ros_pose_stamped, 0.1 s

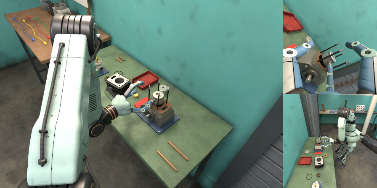R 489 62 155, 91 -42 3, -37 -78 50, 94, tips 0 -55 146, 47 27 147, -47 27 147. Base. Camera -47 -167 712, 66 28 -70, 40 -92 0
pose: {position: {x: 0.4891, y: 0.0621, z: 0.1547}, orientation: {x: 0.697, y: 0.034, z: 0.635, w: 0.330}}
gripper: {position: 0.0935}
thumb: {thumb_x: 0.0000, thumb_y: -0.0551, thumb_z: 0.1463}
index: {index_x: 0.0473, index_y: 0.0274, index_z: 0.1465}
middle: {middle_x: -0.0472, middle_y: 0.0273, middle_z: 0.1467}
base: {forward: 0.0000, left: 0.0000, turn_left: 0.000}

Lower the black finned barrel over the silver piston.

pose: {position: {x: 0.4968, y: 0.0576, z: 0.1546}, orientation: {x: 0.697, y: 0.034, z: 0.635, w: 0.330}}
gripper: {position: 0.0942}
thumb: {thumb_x: 0.0000, thumb_y: -0.0553, thumb_z: 0.1463}
index: {index_x: 0.0473, index_y: 0.0271, index_z: 0.1465}
middle: {middle_x: -0.0473, middle_y: 0.0275, middle_z: 0.1461}
base: {forward: -0.0001, left: 0.0002, turn_left: 0.000}
